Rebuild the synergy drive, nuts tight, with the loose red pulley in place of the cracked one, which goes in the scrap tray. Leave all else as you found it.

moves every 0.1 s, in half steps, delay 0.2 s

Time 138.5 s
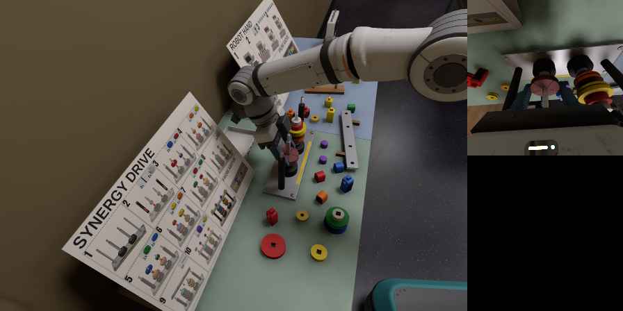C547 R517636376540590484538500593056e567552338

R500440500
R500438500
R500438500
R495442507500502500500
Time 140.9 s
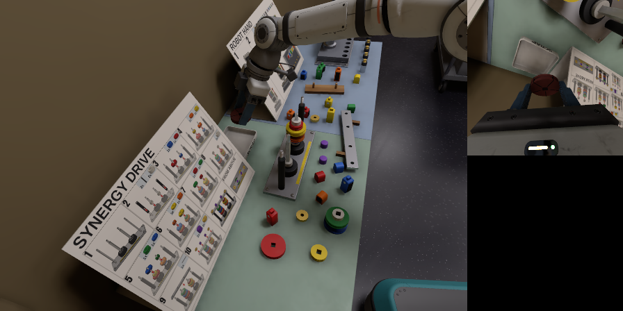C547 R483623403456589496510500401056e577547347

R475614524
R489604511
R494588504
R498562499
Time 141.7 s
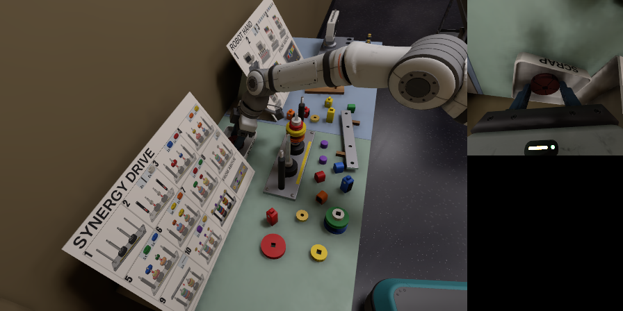C547 R477654408455589499505501400068e569569352

hold
R500500500
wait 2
R500480500
R500456500500498500500
R501430498500494500500
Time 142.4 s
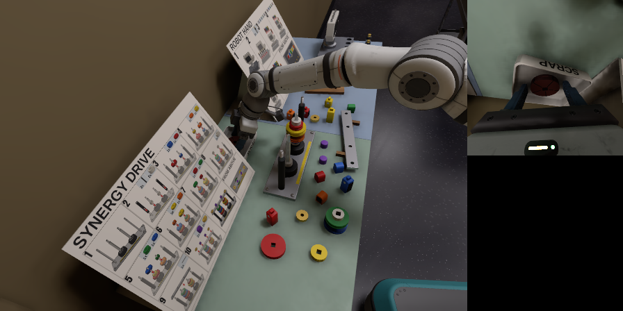C547 R477653408455589499505501400072e569568352

R504420491500488500500
R507410473500480500500
R514406450500474500500
R519416426498466499500
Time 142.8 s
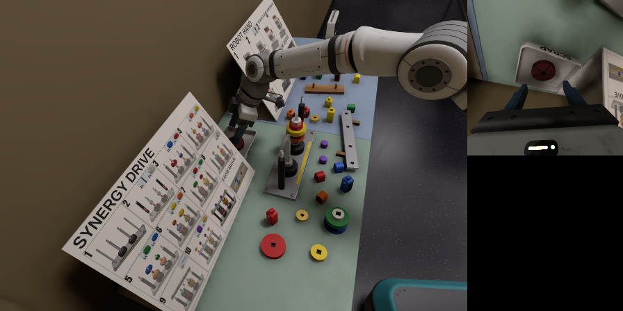C547 R478638406455589495512501401072e572560350

R523432410498462499500
R526454398498458499500
R528464388500456500500
R531478385501452498500
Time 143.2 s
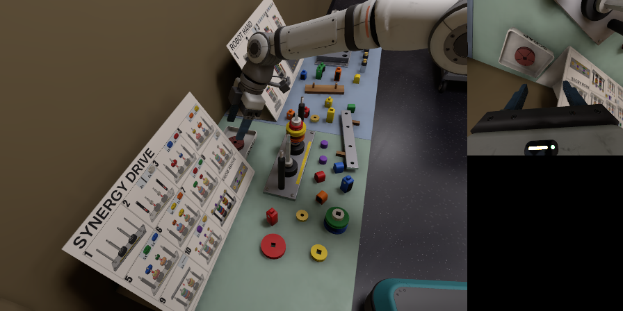C547 R482624389458589485536501407072e576544343

R531484385499450497500
R531494385498450499500
R532498384498450499500
R534506384498450499500
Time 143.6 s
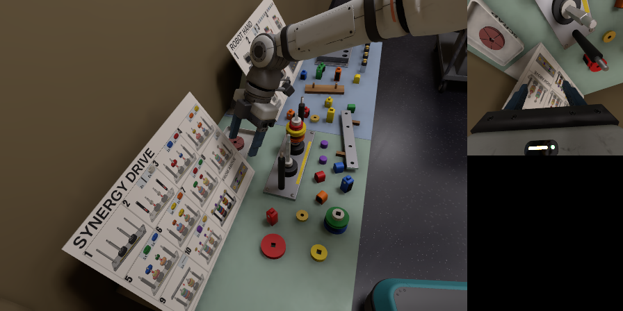C547 R488620366466590472565501424072e578534334

R533510386499450497500
R532518388499452497500
R532526390498454499500
R531540396498458499500
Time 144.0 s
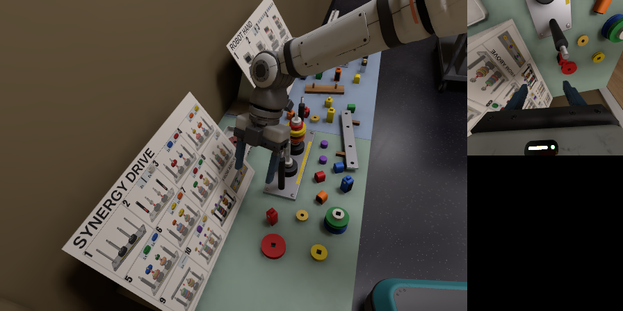C547 R494622344477590462587501450072e579528325

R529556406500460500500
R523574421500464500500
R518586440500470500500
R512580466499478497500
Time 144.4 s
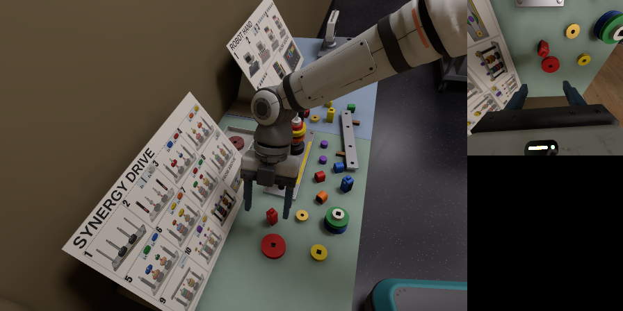C547 R499633324489590458597501476072e575528319

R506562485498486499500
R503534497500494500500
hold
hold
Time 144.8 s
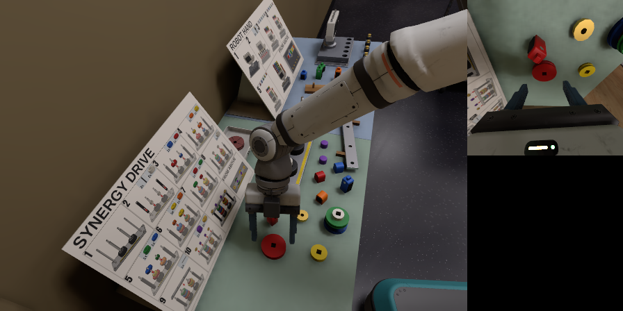C547 R501646320494590456599500487072e570534319

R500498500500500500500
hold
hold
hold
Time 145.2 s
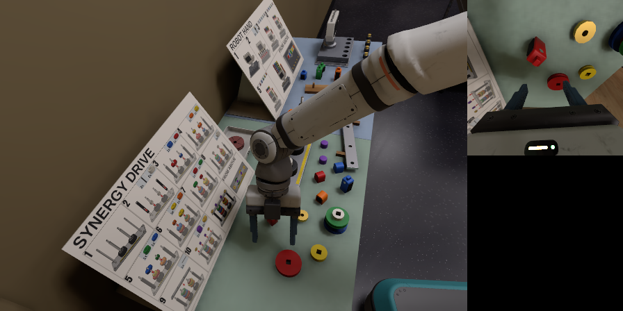C547 R501646320494590457599500487072e570534319

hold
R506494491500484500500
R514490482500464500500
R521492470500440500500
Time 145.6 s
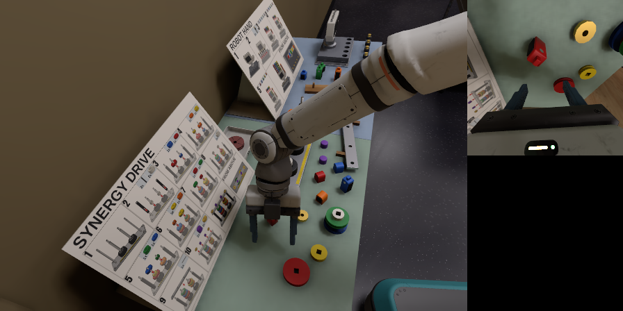C547 R501646319495590457599500490072e569534319

R527496466500424500500
R526500467500416500500
R525500469498412499500
R524502473498412499500
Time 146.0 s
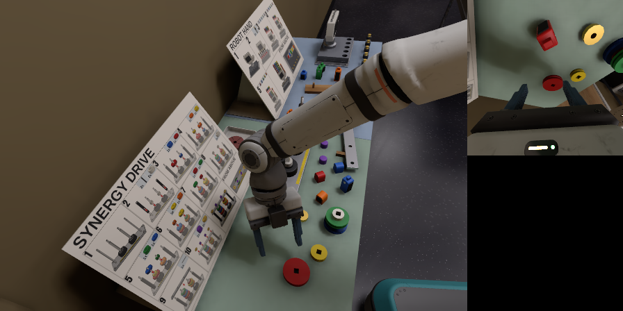C547 R505645313516590460593501537072e566536314

R523506475500412500500
R523510475500414500500
R521516476501416498500
R516528483501428498500
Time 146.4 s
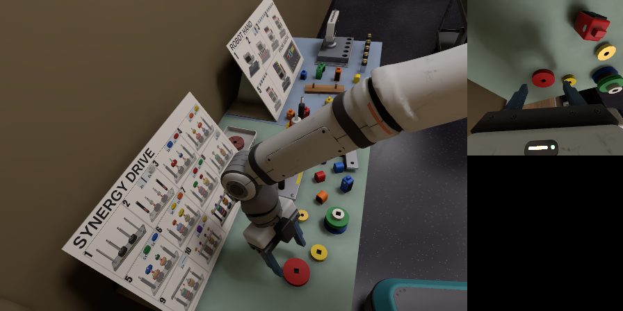C547 R510646308536590476555501584072e562539306

R511540489500444500500
R506540496498468499500
R503530499500488500460
R500518500500498500460
